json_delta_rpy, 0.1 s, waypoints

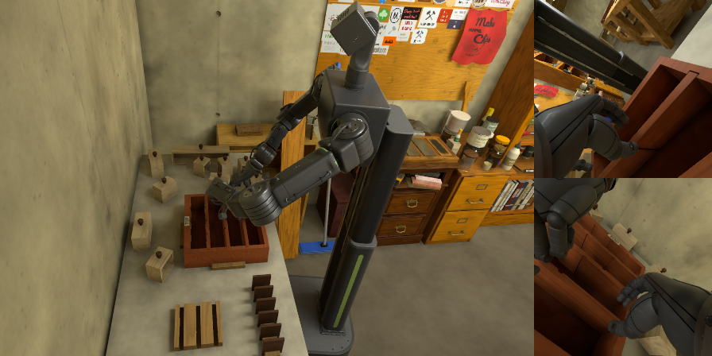R 392 -45 110, -3 2 -100, 98 19 -3, 30, tips 13 18 105, 20 61 105, 5 61 105, -8 34 55, -18 33 50. L 360 83 107, 1 -27 -96, 98 20 -4, 30, tips 13 -18 105, 20 -61 105, 6 -61 105, -8 -34 55, -18 -33 50. Base. Camera 338 1079 1068, -3 -79 -61, -100 -2 9

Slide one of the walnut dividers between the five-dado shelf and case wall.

{"right": {"position": {"x": 25.3, "y": -21.4, "z": 39.5}, "rotation": {"roll": -0.8, "pitch": -0.7, "yaw": 11.0}, "thumb": {"thumb_x": 0.1, "thumb_y": -0.7, "thumb_z": -0.3}, "middle": {"middle_x": 0.7, "middle_y": -0.2, "middle_z": 0.0}, "ring": {"ring_x": -0.1, "ring_y": 0.0, "ring_z": -0.8}, "little": {"little_x": 0.2, "little_y": 0.0, "little_z": 0.1}}, "left": {"position": {"x": -11.6, "y": 36.1, "z": 31.2}, "rotation": {"roll": 4.5, "pitch": 0.4, "yaw": 13.0}, "grip": 0.25, "thumb": {"thumb_x": 0.0, "thumb_y": -9.0, "thumb_z": -2.0}, "index": {"index_x": 0.0, "index_y": 3.0, "index_z": -1.0}, "middle": {"middle_x": -1.0, "middle_y": 4.0, "middle_z": -1.0}, "ring": {"ring_x": 0.0, "ring_y": 0.0, "ring_z": -1.0}, "little": {"little_x": 0.0, "little_y": 0.0, "little_z": -1.0}}, "base": {"forward": -0.4, "left": -0.3, "turn_left": 0.0}}
